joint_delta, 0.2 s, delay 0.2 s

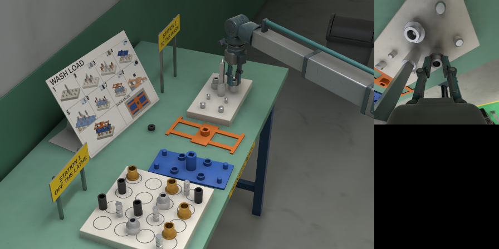R joints 33 91 216 216 0 -91 6, 794 -490 49, 0 1 -100, -64 -77 0, 25. Torso joints 653. Base. Camera 464 1264 1138, 23 -77 -59, -96 -28 0

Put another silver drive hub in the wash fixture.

R500495500500500505500475 B500500500
